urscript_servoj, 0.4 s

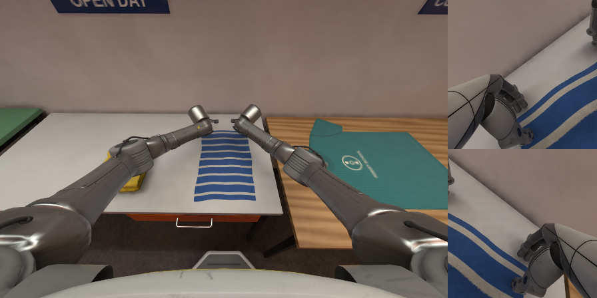R joints 52 14 -46 52 21 -55 46, 828 -112 844, -1 0 -100, 100 0 -1, 40, tips 14 23 134, 25 79 136, 7 79 135, -12 80 131. L joints 57 20 -64 56 31 -52 59, 822 106 844, -1 0 -100, -100 0 1, 40, tips 14 -23 134, 25 -79 135, 6 -78 136, -11 -80 132. Torso joints 806. Base. Head 0 50. Camera 135 0 1500, 64 0 -77, 0 -100 0
servoj([0.9132, 0.2463, -0.8093, 0.8991, 0.3733, -0.9624, 0.8009]) # right
rq_move(157) # right
set_thumb([0.014, 0.023, 0.134]) # right
set_index([0.025, 0.079, 0.136]) # right
set_middle([0.007, 0.079, 0.135]) # right
set_ring([-0.012, 0.080, 0.131]) # right
servoj([0.9922, 0.3550, -1.1212, 0.9751, 0.5353, -0.9137, 1.0222]) # left
rq_move(158) # left
set_thumb([0.014, -0.023, 0.134]) # left
set_index([0.025, -0.079, 0.135]) # left
set_middle([0.006, -0.078, 0.136]) # left
set_ring([-0.011, -0.080, 0.132]) # left
set_torso([0.806])
set_base([0.000, 0.000, 0.0000])
set_head([0.0013, 0.8736])

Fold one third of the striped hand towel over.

servoj([0.9086, 0.2417, -0.8118, 0.8867, 0.3640, -0.9459, 0.8062]) # right
rq_move(156) # right
set_thumb([0.014, 0.022, 0.134]) # right
set_middle([0.007, 0.080, 0.135]) # right
servoj([0.9870, 0.3504, -1.1234, 0.9643, 0.5240, -0.9004, 1.0274]) # left
rq_move(157) # left
